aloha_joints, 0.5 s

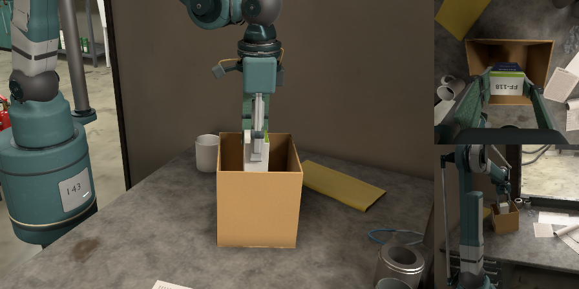R joints -1 18 122 0 90 -27, 772 8 214, 0 0 -100, 47 -88 0, 71. Torso joints 96. Camera 1116 -763 622, -45 78 -44, 87 50 0
[-0.011, 0.306, 2.134, 0.000, 1.568, -0.475, 0.43, 0.096]

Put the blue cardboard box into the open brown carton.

[-0.011, 0.406, 2.300, 0.000, 1.571, -0.474, 0.33, 0.096]
